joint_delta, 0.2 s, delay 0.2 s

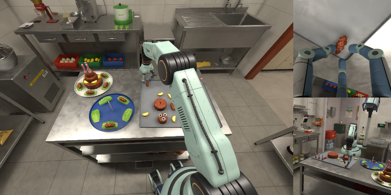R joints 2 50 54 0 68 -79, 642 -28 910, 0 0 -100, 24 97 0, 33, tips 0 -24 146, 21 12 146, -21 12 147. Torso joints 255. Base. Head -20 52. Camera 45 185 1497, 59 -21 -78, -34 -94 0

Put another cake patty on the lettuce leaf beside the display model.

R501506506500488493516t500492501i507504501m493504500 B500500500
